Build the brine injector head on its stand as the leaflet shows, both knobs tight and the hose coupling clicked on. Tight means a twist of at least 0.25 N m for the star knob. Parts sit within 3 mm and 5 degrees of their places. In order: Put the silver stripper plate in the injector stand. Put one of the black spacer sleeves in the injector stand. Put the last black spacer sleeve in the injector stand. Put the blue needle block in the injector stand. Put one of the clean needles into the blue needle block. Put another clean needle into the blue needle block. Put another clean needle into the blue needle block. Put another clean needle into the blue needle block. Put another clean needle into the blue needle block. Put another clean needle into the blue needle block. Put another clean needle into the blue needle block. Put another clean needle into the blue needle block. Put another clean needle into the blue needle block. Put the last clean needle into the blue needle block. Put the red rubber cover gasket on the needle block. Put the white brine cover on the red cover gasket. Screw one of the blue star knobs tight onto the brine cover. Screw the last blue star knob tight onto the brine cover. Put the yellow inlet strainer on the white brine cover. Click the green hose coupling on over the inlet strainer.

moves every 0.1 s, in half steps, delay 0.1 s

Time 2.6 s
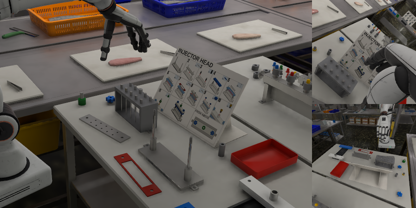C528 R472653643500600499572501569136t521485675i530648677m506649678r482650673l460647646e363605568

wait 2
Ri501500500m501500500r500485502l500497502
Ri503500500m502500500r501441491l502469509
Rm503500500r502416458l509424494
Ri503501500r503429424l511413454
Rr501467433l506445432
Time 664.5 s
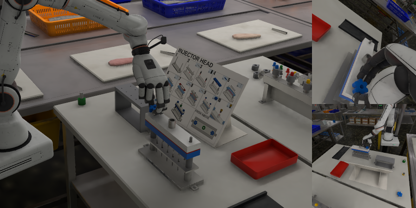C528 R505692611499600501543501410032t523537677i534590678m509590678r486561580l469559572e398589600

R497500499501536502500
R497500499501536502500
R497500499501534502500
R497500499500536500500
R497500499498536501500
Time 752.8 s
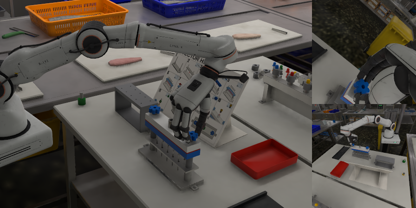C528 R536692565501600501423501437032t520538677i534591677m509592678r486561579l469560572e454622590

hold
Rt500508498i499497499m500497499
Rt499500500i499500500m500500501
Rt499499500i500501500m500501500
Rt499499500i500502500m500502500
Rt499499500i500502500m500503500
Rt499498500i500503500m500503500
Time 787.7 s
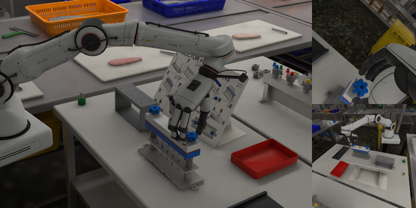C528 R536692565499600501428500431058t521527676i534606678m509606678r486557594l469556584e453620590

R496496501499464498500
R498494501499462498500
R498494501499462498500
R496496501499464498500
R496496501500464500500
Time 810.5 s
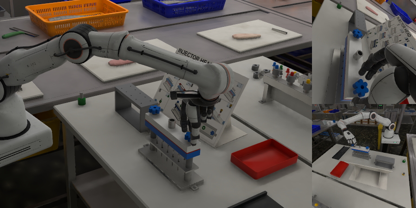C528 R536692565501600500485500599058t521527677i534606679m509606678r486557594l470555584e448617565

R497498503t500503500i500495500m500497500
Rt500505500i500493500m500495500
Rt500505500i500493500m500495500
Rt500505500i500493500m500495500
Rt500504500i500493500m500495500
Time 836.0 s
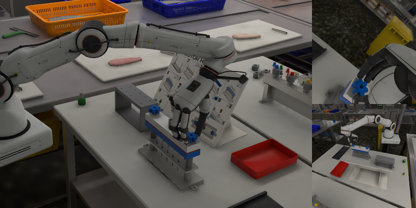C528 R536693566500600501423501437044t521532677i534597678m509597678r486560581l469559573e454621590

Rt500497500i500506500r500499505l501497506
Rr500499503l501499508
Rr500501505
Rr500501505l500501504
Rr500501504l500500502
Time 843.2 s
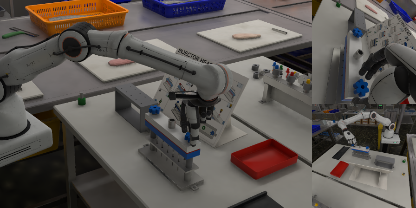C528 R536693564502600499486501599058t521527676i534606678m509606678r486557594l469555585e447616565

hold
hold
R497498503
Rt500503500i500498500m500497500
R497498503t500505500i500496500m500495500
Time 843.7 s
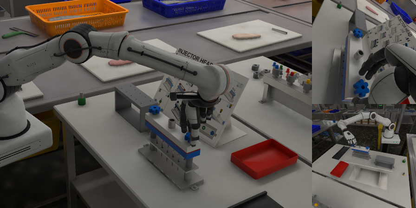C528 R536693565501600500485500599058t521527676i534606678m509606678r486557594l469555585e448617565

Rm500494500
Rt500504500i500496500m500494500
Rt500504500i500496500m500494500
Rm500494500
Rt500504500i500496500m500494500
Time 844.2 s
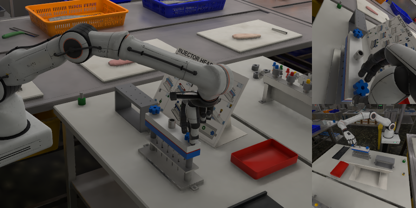C528 R535693565501600500485500599044t521533677i534599678m509597678r486557594l469555585e448616566

Rt500499500i500496500m500494500
Rm500494500
Ri500496501m500498500
Ri500496500m500500499
Ri500495500
Ri500494500
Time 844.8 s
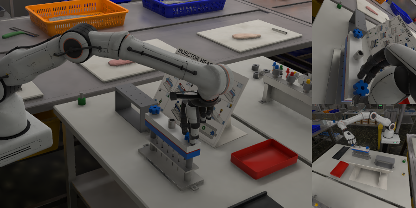C528 R535693565501600500485500599039t521532677i534593678m509591678r486557594l469555585e448616566

hold
Ri500498500
Rt500506499m500498499r500500499l501500499
R497498499500506500500t501509499i499497499m500497499r500500496l501501496
R498498501500514500500
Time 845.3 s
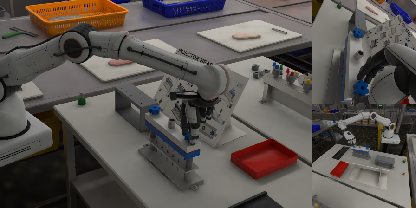C528 R535693565501600500486500599035t521534676i534589678m509591677r486557593l470555584e448616566

R498498501500524500500t501508499i499496498m499496499r500500496l501501496
R497498499500532500500t501509498i499495498r500500496l501501496
R497496499499538498500t501511498m499495498r500500496
R497496499499538498500t502512498i499494498m500494498r500501496l500501497
R497496499499536498500t502513498i499492498m500493498r499501496l500501497
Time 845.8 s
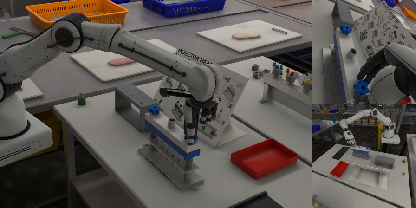C528 R535693565500600499513501599034t521535676i533589678m508591677r486557587l471557578e442608566

R497496499499536498500t502513497r499501496l500501497
R497496499499538498500r499501496l500501497
R497496499499538498500r500501497l500501497
R497496497499538498500
R497496497499538496500r500502498l500501499
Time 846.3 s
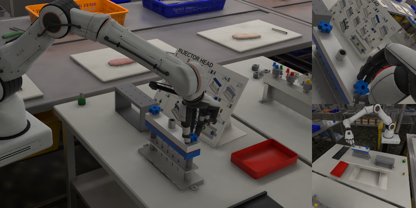C528 R535693565499600499547501588033t521536676i534589678m509591678r486558581l469559573e434599568

R497496497499536496500
R497496497499538498500
R497496497499538498500
R497496497497538499500
R497496497497538499500
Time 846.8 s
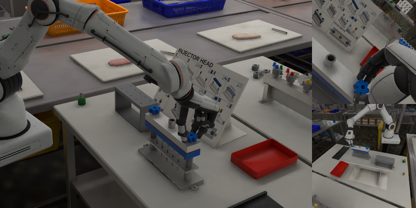C528 R535693565500600500575500567033t521537676i534590678m509591678r486560580l469560572e425591571

R497496497497538499500
R495496498497536499500
R495496498497534499500
R495496498497526499500
R495496498499518498500
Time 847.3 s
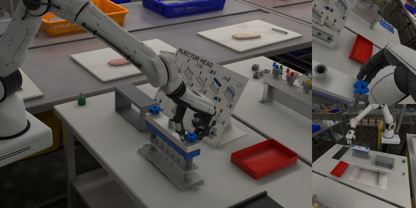C528 R535693565500600500593500538033t522537676i534590678m509592678r486560580l469560572e418585576

R495496498500510500500
hold
R495496498498500501500
hold
Rt500511498m500492497r499501499
R495496498498506501500
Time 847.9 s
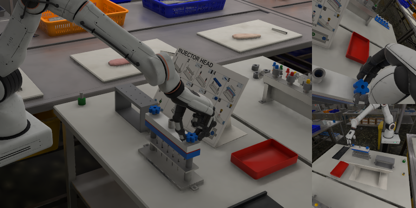C528 R535693565500600500595500532033t522537676i534590678m509592678r486560580l469560572e417584577

R495496498498514501500
R494496496500524500500
R494496496500534500500
R494496496498538501500
R494496496498536501500
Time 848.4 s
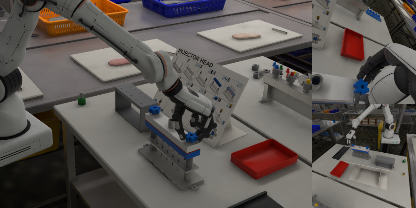C528 R535693565499600500599500515033t521537676i534590678m509592678r485561579l469560572e414583579

R494496496498534501500
R494496496498534501500
R494496496498534501500
R492496497496532501500
R492496497496534501500
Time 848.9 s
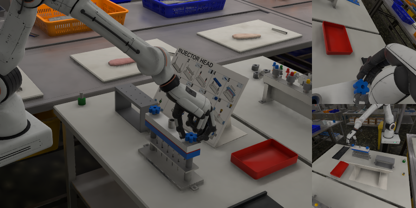C528 R535693565499600501598501482033t520537676i534590678m509592678r485561579l469560572e412581582

R492496497498536501500t502511498m499490496
R494496496498538501500
R493496494498538501500
R493496494498540501500t504511497
R495496498498540501500
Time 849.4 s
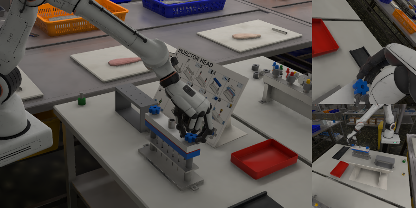C528 R535693565500600501587501451033t519537676i534590678m509592678r485561579l469560572e412581586

R498496501498538501500
R501496502496538501500t505514497i498489497m500496499
R501496502497538503500
R498496501499538503500
R498496501500534500500t510515497
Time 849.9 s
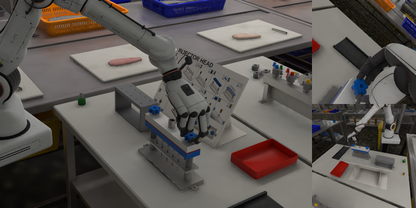C528 R535693565499600500564501423029t516537676i534587678m509586676r485561579l469560572e417583588

R498496501500526500500
R498496501498516501500
Rt512515498
hold
R498496501500504500500t513516497
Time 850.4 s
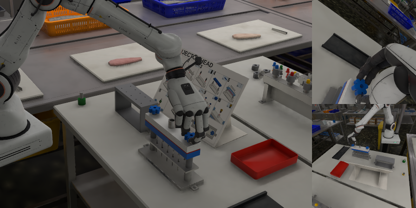C528 R535693565499600500549500413029t515537676i534587678m509587676r485561579l469560572e420585590

hold
hold
Rt515519496i497489497m500494498r500501500
Rt515528493i497484495m499490497
Rt516529492m499489496
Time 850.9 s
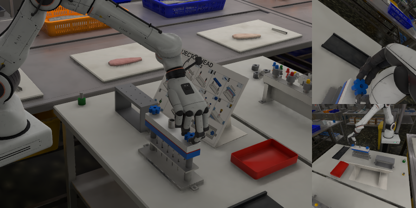C528 R535693565499600500549500413029t516537676i534588678m509587676r485561579l469560572e420585590

Ri497483494
hold
hold
R500498500500506500500
R500498500500510500500t516529491
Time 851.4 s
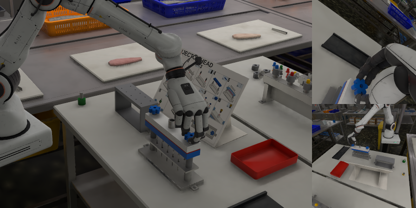C528 R535693565499600500549500413028t517537676i534587678m508586677r485561580l469560572e420585590

R500498500500514500500
R498496501500518500500
R500496500500520500500
R500498500500522500500t517529491i496483494
R500496500500522500500
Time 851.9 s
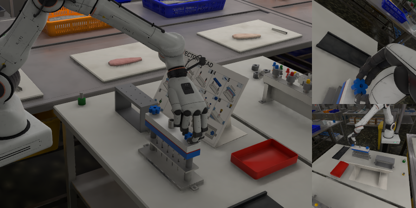C528 R535693565499600500539500408028t517537676i535587678m508586677r485561580l469560572e423587591

R498496501500520500500
R498496501500520500500
R498496501500522500500
R498496501500518500500t519530491
R497496499500514500500
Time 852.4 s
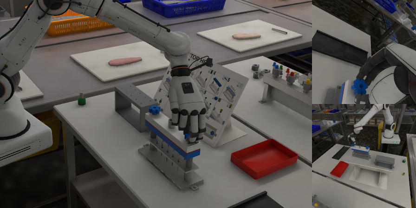C528 R535693565499600500524500403028t517537676i534587678m508586677r485561580l469560572e426589592

hold
hold
Rt514523494i497487495m500493497
Rt505508499i499495499m500497499
Rt500499500i500501500m500501500
Rt500499500i500501500m500501500
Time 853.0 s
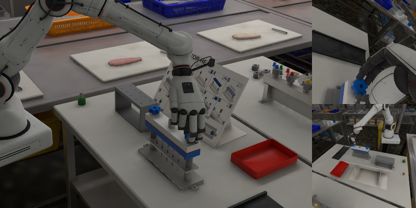C528 R535693565499600500520500402030t516536676i535588678m509587677r485561580l469560572e427590592

R498498501t501499500i500502500m500502500
Rt502499500i500502500m500502500
Rt503496500i499507500m500507500r500499502l500499502
Rt505491499i500513499m500513500r500500505l500500504
Rt505486500i499518500m500517501r500499506l500498505
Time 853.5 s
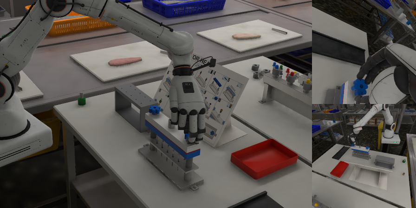C528 R535693565499600500518500402040t518532676i534594678m508592677r486560581l468559573e428590592

Rt503492500i499512500r501495506l501497508
Rt501499500r500496506
Rt500503500m500502500r500499506l501499503
Rr500501505l501500502
Rr500500503l501500502
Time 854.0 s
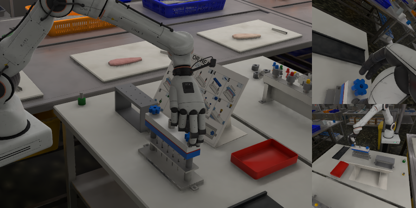C528 R535693565499600500518500402062t521524676i533608678m509607678r486557591l469556582e428590592

Rr500500502
Rl500499502
hold
R497494499
R497482499
R496464501
R496444506
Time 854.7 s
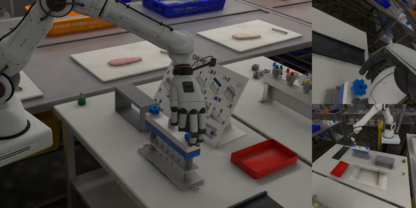C528 R535691565499600500518500402062t521525676i533608678m509608678r486557594l469555585e428590592

R493432511500496500500
R486444520500484500500
R477468530500474500500
R472482539500470500500
R469484542500470500500
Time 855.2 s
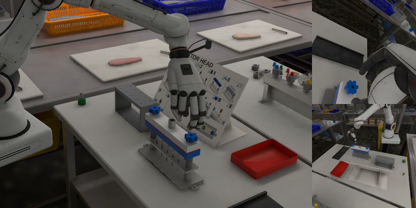C528 R533678569499600500529500404062t521525676i533608678m509608678r486557594l469555585e419584593

R471486541500470500500
R471486543502468499500
R473486542502470499500
R473484540503470501500
R471484543501470502500
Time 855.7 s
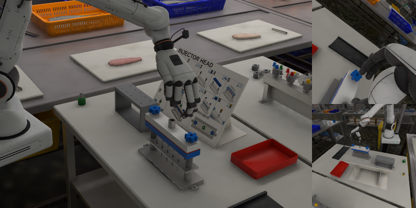C528 R525674581500600500556500417062t521525676i533608678m509608678r486557594l469555585e405578593

R471486543500470500500
R471486541502470499500
R470484539502470499500
R470486539503468501500
R473488540503470501500
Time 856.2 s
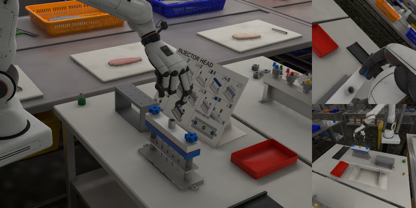C528 R517671592499600499578500437062t521525676i533608678m509608678r486557594l469555585e392574592

R473486540502470499500
R471486543502470499500
R473486542503470501500
R473486542503470501500
R475486542503470501500
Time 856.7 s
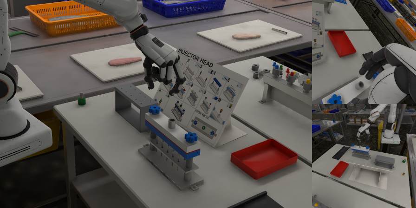C528 R510667604499600499593500463062t521525676i533608678m509608678r486557594l469555585e381573591

R475490546503470501500
R475492552505470502500
R476494556508470503500
R477494558510470503500
R476496560510470505500
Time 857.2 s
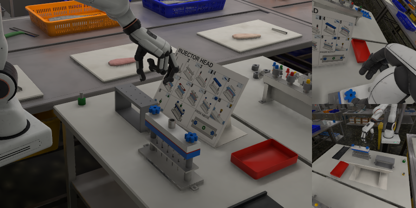C528 R503665617498600501600502491062t521525676i533608678m509608678r486557594l469555585e374573589

R475496563510470505500
R475494563511470502500
R476494560511472502500
R477496562510470505500
R477498562510470505500
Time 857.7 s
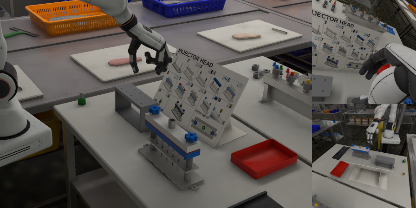C528 R496664634495600507598504520062t521525676i533608678m509608678r486557594l469555585e373573589

R477496562510470505500
R477496562510470505500
R478498560512472504500
R478498560511472502500
R477496562510470503500
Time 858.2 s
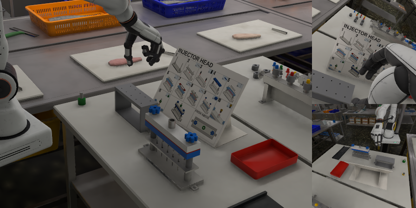C528 R490663651489599512588504547062t521525676i533608678m509608678r486557594l469555585e376573590

R477498564510470505500
R479500564510472505500
R481502567510472505500
R483504573511472507500
R489506577511474511500
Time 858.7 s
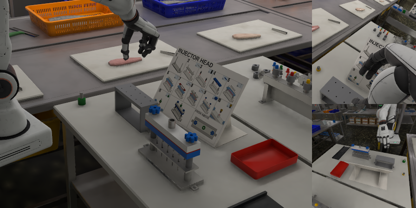C528 R483663669483597515571502570062t521525676i533608678m509608678r486557594l469555585e383573593

R493508582512476515500
R494512590513478517500
R492514593511480517500
R492514593511480517500
R491516589511480517500
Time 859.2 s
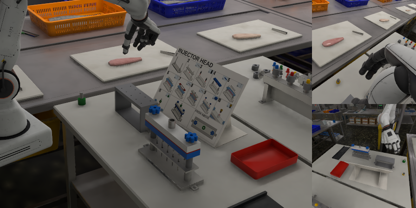C528 R480666692467593516553504585062t521525676i533608678m509608678r486557594l469555585e401578604

R490518592513478517500
R492520593513478517500
R492518593511480517500
R493516588511482517500
R493512567509486514500
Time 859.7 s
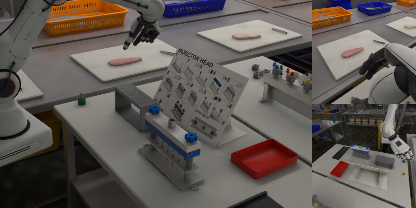C528 R477670717450586514533503594062t521525676i533608678m509608678r486557594l469555585e420591620

R495508543507492508500
R496502519506498504500
R497500503
hold
hold
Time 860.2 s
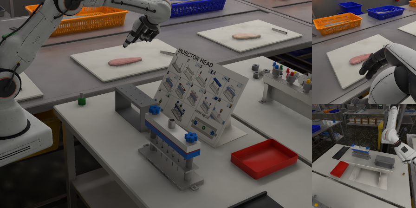C528 R476672728443581514525501597062t521525676i533608678m509608678r486557594l469555585e426600627

R499498498500500500500
hold
Rt500499501i500502501m500499500
Rt500490502i498512502m499488495
Rt500478502i494524502m498468472
Rt500467499i491533498m500458445
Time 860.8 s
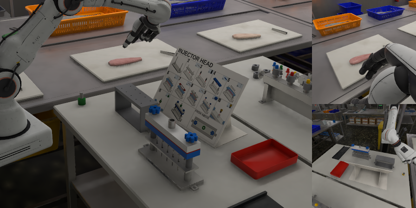C528 R476672728443581514525501597065t521522677i533612679m508605677r486557594l469555585e427600627

Rt501474498i492527496m502470437
Rt500481497i494515496m502487463
Rt500491498m501497487
Rm500500495
hold
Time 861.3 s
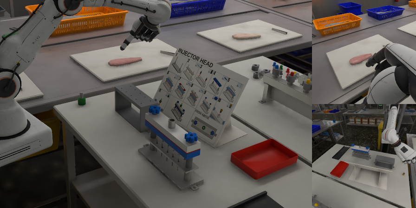C528 R476672728443581514525501597098t521485676i522648676m509561611r486557594l469555585e427600627

hold
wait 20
Rt500506502i500493502
Rt500512502i500487502
Rt500515501i500483501
Rt500511500i500488500
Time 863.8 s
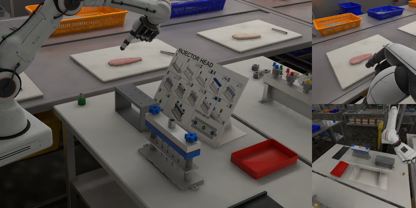C528 R476672728443581514525501597090t522490677i522641678m509562606r486557594l469555585e427600627

Rt500509499i500489499
Rt499510500i499488500
Rt499512500i499487500
Rt500512500i500487500
Rt500510500i500488500
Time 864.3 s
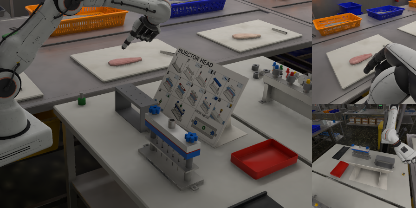C528 R476672728443581514525501597061t521509677i521619678m509562606r486557594l469555585e427600627

Rt500510500i500488500
Rt500510500i500488500
Rt500510500i500490500
Rt500510500i500495500
Rt500510500i500497500
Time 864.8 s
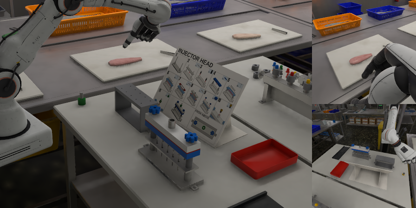C528 R476672728443581514525501597035t521525677i522601678m509562606r486557594l469555585e427600627

Rt500504499i500495499m500500499l501500499
Rt500501500i499499500m500500499l501500500
Rt501500500i499500500m499500500
Rt501510499i501492499m500500498r500500498l500501498
Rt500501500i500499500m500500501r500500501l500501500
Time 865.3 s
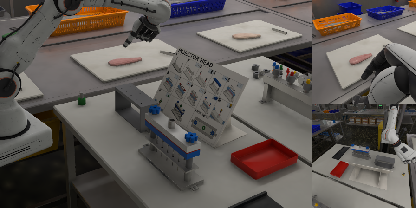C528 R476672728443581514525501597026t521532677i521598678m509562605r486557594l470555585e427600627

Rt500502500i500498500m500500501r500500501
Ri499504501r500500501l500499501
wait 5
R500498496
hold
hold
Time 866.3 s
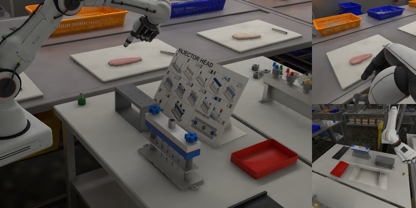C528 R476672728443581514525501597022t522536676i522597678m509562605r486557594l470555585e427600627

R499498498
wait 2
R499502498
R499512498e501514502
R499524498e500526500
R497534499e500536500
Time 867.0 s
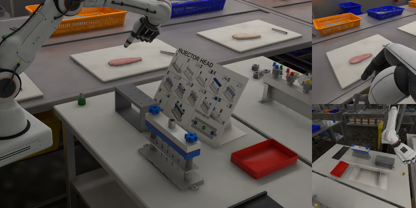C528 R476674728443581514525501597022t522536676i522597678m509562605r486557594l470555584e427601627

R497540499e501540502
R499548496e503544501
R499546496e503544501
R499540498e501544502
R499536498e501542502
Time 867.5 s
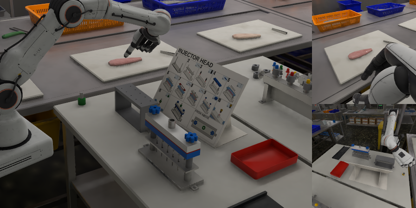C528 R476686728443581514525501597022t522536676i522597678m509562605r486557594l470555585e427612627

R499538498e501542502
R497540499e501542502
R497538499e500542500
R499538498e500542500
R499538498e503542501
